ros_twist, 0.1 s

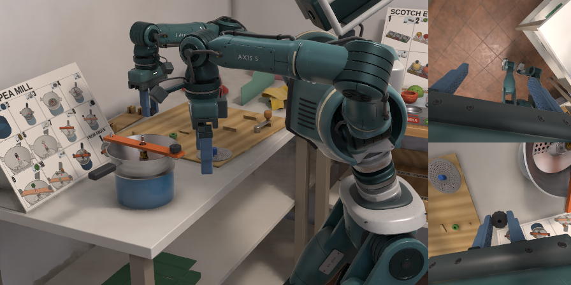R 483 -274 1037, -1 0 -100, 62 78 -1, 27. L 382 303 1136, 0 0 -100, 0 -100 0, 110. Base. Camera 469 1555 1658, -8 -93 -37, -100 9 -3

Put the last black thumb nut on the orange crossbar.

right_twist: {linear: {x: 0.171, y: 0.157, z: 0.037}, angular: {x: 0.07, y: 0.03, z: 0.64}}
right_gripper: {position: 0.000}
left_twist: {linear: {x: 0.000, y: 0.000, z: 0.000}, angular: {x: 0.00, y: 0.00, z: 0.00}}
left_gripper: {position: 0.110}
cmd_vel: {linear: {x: 0.000, y: 0.000}, angular: {z: 0.00}}
